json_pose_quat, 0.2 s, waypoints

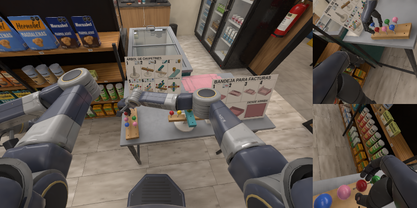R 515 197 906, -1 0 -100, 57 82 0, 34, tips 15 22 124, 23 72 125, 6 71 125, -10 40 66, -21 39 59. L 335 439 1022, -1 0 -100, -84 55 1, 96, tips 15 12 123, 21 -106 124, 4 -106 125, -13 -107 122, -28 -104 102. Base. Head 0 52. Camera 110 2 1520, 61 0 -79, 0 -100 0
{"right": {"position": [0.515, 0.197, 0.906], "rotation": [0.004, -0.301, -0.954, -0.001], "gripper": 0.034, "thumb": [0.015, 0.022, 0.124], "index": [0.023, 0.072, 0.125], "middle": [0.006, 0.071, 0.125], "ring": [-0.010, 0.040, 0.066], "little": [-0.021, 0.039, 0.059]}, "left": {"position": [0.335, 0.439, 1.022], "rotation": [0.003, 0.474, -0.880, -0.002], "gripper": 0.096, "thumb": [0.015, 0.012, 0.123], "index": [0.021, -0.106, 0.124], "middle": [0.004, -0.106, 0.125], "ring": [-0.013, -0.107, 0.122], "little": [-0.028, -0.104, 0.102]}, "base": [0.000, 0.000, 0.000], "head": [0.001, 0.908]}

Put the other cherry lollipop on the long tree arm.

{"right": {"position": [0.515, 0.197, 0.899], "rotation": [-0.002, -0.296, -0.955, 0.001], "gripper": 0.033, "thumb": [0.015, 0.024, 0.124], "index": [0.023, 0.069, 0.125], "middle": [0.006, 0.069, 0.125], "ring": [-0.010, 0.041, 0.066]}, "left": {"rotation": [0.003, 0.479, -0.878, 0.000]}}
